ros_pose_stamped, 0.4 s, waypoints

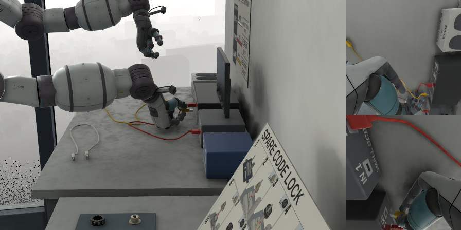R 879 77 45, 62 77 -13, -18 -1 -98, 1, tips 23 42 153, 24 70 155, 9 56 78. L 800 338 215, 41 -90 -18, 31 -5 95, 13, tips 21 -35 153, 23 -81 155, 8 -55 93. Base. Camera 809 -1551 556, 2 95 -31, 100 -3 -1
right_pose: {position: {x: 0.8795, y: 0.0767, z: 0.0448}, orientation: {x: -0.689, y: 0.296, z: -0.177, w: 0.637}}
right_gripper: {position: 0.0006}
right_thumb: {thumb_x: 0.0231, thumb_y: 0.0421, thumb_z: 0.1532}
right_index: {index_x: 0.0243, index_y: 0.0702, index_z: 0.1551}
right_middle: {middle_x: 0.0089, middle_y: 0.0560, middle_z: 0.0783}
left_pose: {position: {x: 0.7997, y: 0.3383, z: 0.2146}, orientation: {x: 0.722, y: 0.260, z: 0.051, w: 0.639}}
left_gripper: {position: 0.0127}
left_thumb: {thumb_x: 0.0214, thumb_y: -0.0349, thumb_z: 0.1534}
left_index: {index_x: 0.0230, index_y: -0.0811, index_z: 0.1547}
left_middle: {middle_x: 0.0081, middle_y: -0.0548, middle_z: 0.0931}
base: {forward: 0.0000, left: 0.0000, turn_left: 0.000}

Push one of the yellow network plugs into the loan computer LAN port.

right_pose: {position: {x: 0.8900, y: 0.0762, z: 0.0432}, orientation: {x: -0.693, y: 0.290, z: -0.178, w: 0.636}}
right_gripper: {position: 0.0000}
right_thumb: {thumb_x: 0.0249, thumb_y: 0.0551, thumb_z: 0.1492}
right_index: {index_x: 0.0262, index_y: 0.0573, index_z: 0.1503}
right_middle: {middle_x: 0.0089, middle_y: 0.0560, middle_z: 0.0782}
left_pose: {position: {x: 0.7998, y: 0.3384, z: 0.2146}, orientation: {x: 0.722, y: 0.259, z: 0.051, w: 0.639}}
left_gripper: {position: 0.0126}
left_thumb: {thumb_x: 0.0212, thumb_y: -0.0342, thumb_z: 0.1536}
left_index: {index_x: 0.0233, index_y: -0.0816, index_z: 0.1548}
left_middle: {middle_x: 0.0080, middle_y: -0.0548, middle_z: 0.0929}
